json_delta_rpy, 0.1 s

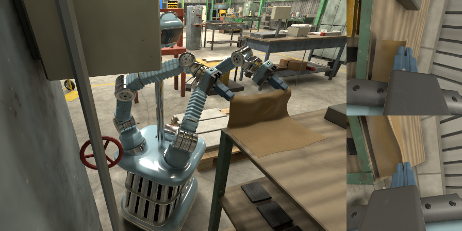R 153 417 1019, 27 88 -40, 31 31 90, 2. L -31 595 1018, 25 85 -46, 35 36 86, 2. Camera 860 537 1311, -78 -39 -48, -45 89 -1

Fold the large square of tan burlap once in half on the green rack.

{"right": {"grip": 0.00}, "left": {"grip": 0.00}}
